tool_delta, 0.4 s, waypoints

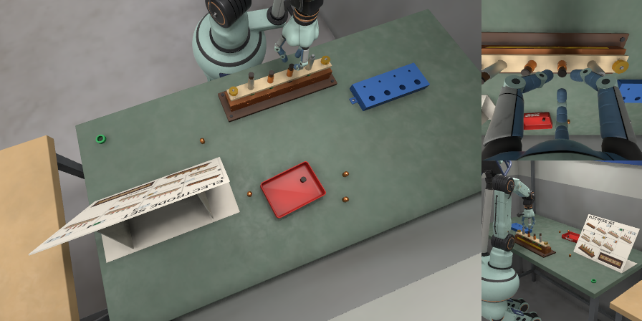R 149 613 524, 0 100 0, 99 0 -16, 32, tips 0 -24 146, 21 12 146, -21 12 147. Base. Camera 760, -2 95 30, 100 2 0

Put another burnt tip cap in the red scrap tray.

R500499533500500501501t500500500i500500500m500500500 B500500500
